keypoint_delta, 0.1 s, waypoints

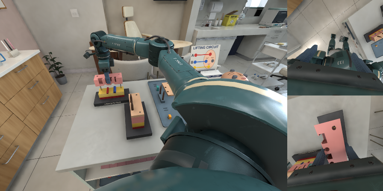R -200 342 561, 0 100 0, -18 0 98, 56. L -260 -12 -48, 0 100 0, 62 0 79, 110. Base. Head -52 40. Camera 1375, 0 64 77, 100 0 0

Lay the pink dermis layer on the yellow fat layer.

R500503500497501514504501486 L500501500 B500500500 E502500
